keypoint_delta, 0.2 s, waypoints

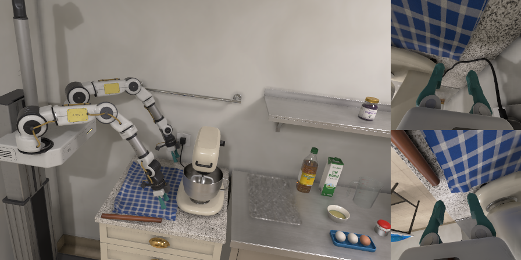R -53 917 1140, 34 94 -1, 12 -4 99, 43. L -23 916 1557, 38 92 -5, 13 0 99, 43. Camera 1005, 4 42 91, 99 -10 0

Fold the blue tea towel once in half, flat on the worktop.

R493495506498498492498502492 L506494499498500501498500501
